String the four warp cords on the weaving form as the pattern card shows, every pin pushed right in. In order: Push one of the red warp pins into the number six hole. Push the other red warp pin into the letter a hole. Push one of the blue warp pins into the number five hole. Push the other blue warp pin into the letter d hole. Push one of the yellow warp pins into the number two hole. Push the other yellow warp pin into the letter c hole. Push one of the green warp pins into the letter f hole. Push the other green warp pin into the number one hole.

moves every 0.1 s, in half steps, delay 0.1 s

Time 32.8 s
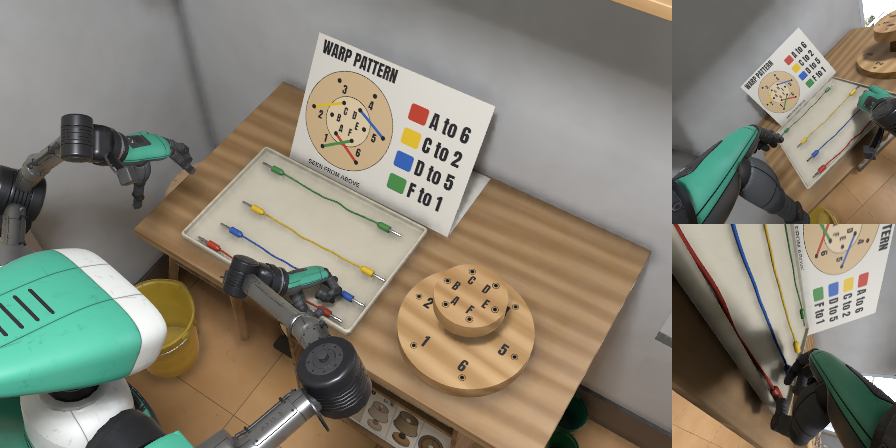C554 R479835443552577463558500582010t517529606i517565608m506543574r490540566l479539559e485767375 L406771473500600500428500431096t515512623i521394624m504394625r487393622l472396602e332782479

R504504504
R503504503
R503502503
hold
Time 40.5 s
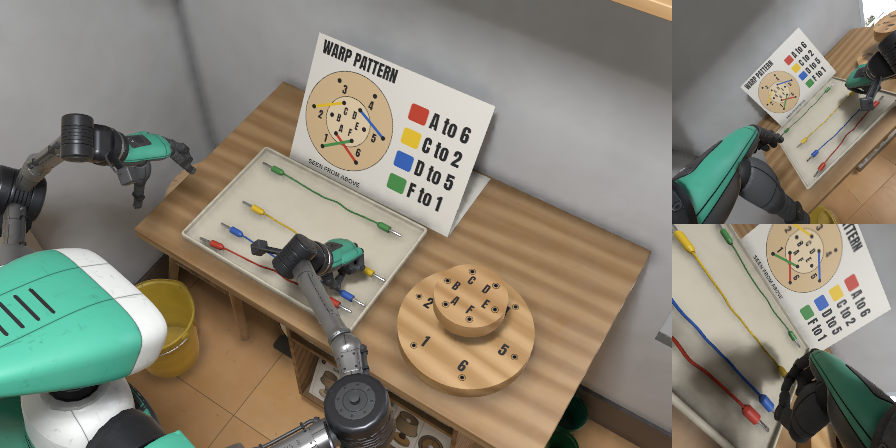C554 R487826455521597487545502589000t518539604i519551606m506545563r490543556l478542551e494767359 L406771474500600500428500431096t515512623i521394624m504394625r487393622l472396602e332782479

R518492514513492523500t500502502i500500502
R515492514513492521500t500503502
R515492511510494518500t500504500i500499500l500500502
R510496508508494515500t500503498i500496498
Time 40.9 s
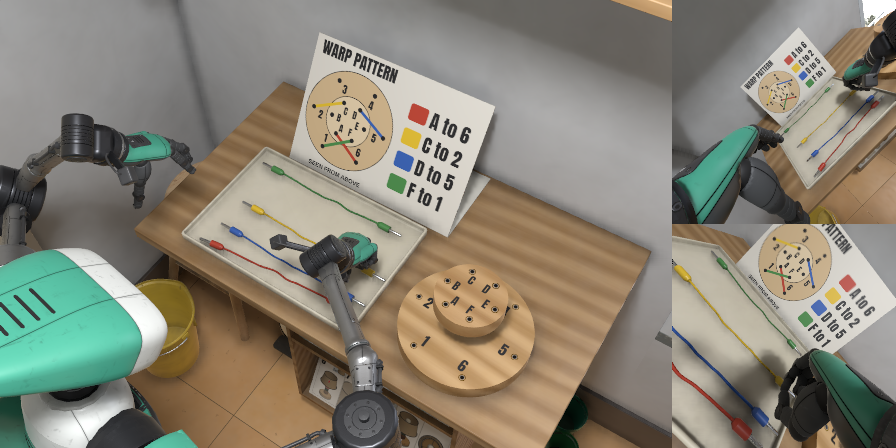C554 R490825458506600497539500592000t517540607i519552608m507544574r490540566l479539559e496770354 L406771474500600500428500431096t515512623i521394624m504394625r487393622l472396602e332782479

R507498507505496509500t501507495i501492495m500500497r500500498l500501498
R501498504504498504500t502511493i503488493r500500497l501500497
Rm500500497r500500497l501501497
Rm500500497r500500497l501501498
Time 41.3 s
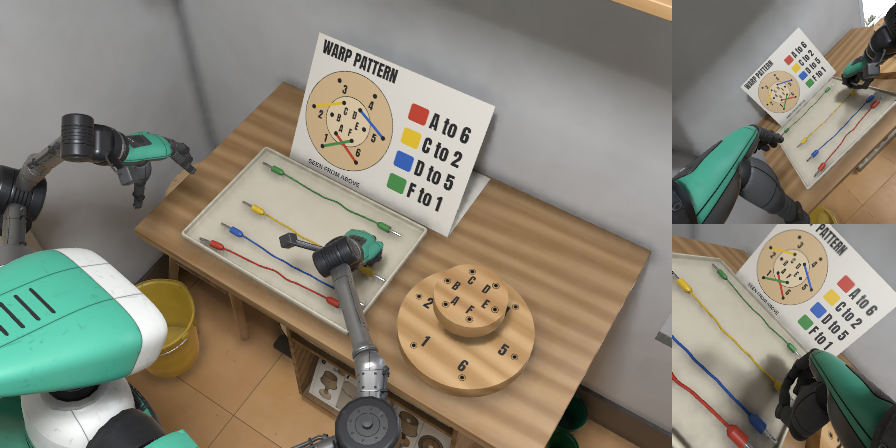C554 R491824460500600501537499593000t517541606i519550607m507544571r490540563l479539557e497772353 L406772474500600500428500431096t515512623i521394624m504394625r487393622l472396602e332782479

Rt502512493m500500497r500500497l500500498
Ri502490494l500500498
Rt502507500i500497503
Rt500490513i497517516m500500502r500500501
Rt499466519i495542518r500500502l501500502
